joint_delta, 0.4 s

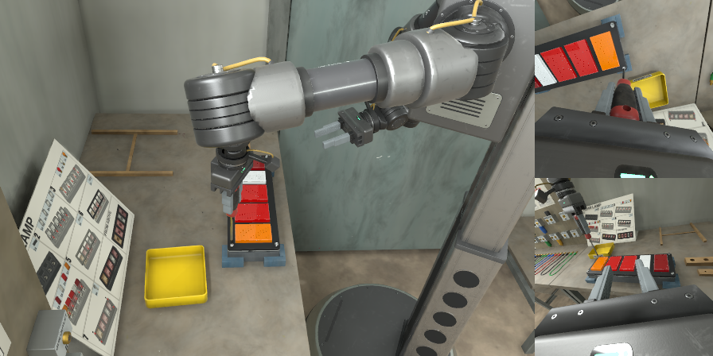R joints 28 29 -119 115 65 -18 18, 334 -15 200, 69 69 -21, 71 -71 0, 41. L joints 86 45 -116 111 -64 -13 -26, 438 315 203, 0 0 -100, 0 100 0, 32. Torso joints 944. Base. Camera 94 1015 967, 27 -70 -66, -91 -40 6

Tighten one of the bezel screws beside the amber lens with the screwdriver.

R500500500498500501502500 L479507532497481492989468
